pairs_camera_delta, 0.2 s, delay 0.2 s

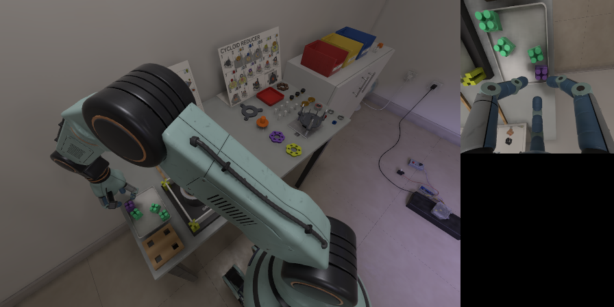R -370 151 666, 1 60 80, -100 3 -1, 37, tips 0 -26 147, 23 13 147, -23 13 146. Base. Camera 710, 0 -60 -80

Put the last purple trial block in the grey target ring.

position x=-9 y=+12 z=+14 rotation rx=+0.0 ry=-0.7 rz=-0.2 grip=-1 thumb thumb_x=+0 thumb_y=+0 thumb_z=+0 index index_x=+0 index_y=+0 index_z=-1 middle middle_x=+0 middle_y=+0 middle_z=+0 | base forward=+0 left=+0 turn_left=+0.0
